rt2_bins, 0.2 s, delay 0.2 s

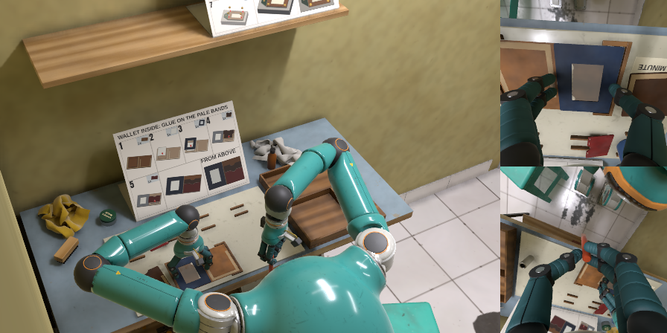R 271 -30 152, 0 0 -100, -45 89 0, 2, tips 0 -10 145, 12 9 146, -12 11 147. L 415 164 30, 0 -2 -100, 0 100 -2, 79, tips 0 47 146, 12 -49 147, -12 -49 147. Base. Camera -651 581 1524, 64 -36 -68, -46 -89 4

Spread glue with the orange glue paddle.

0 128 128 128 128 128 128 255 128 128 128 128 128 128 128 128 128 128 128 132 128 128 128 75 128 129 128 128 128 128 128 128 128 128 128 128
